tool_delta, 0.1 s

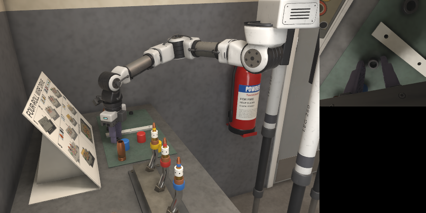R -182 479 863, 0 100 0, 35 0 93, 30. Base. Camera 494, -1 38 92, 100 3 0

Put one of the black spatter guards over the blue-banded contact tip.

R500500500500500500492
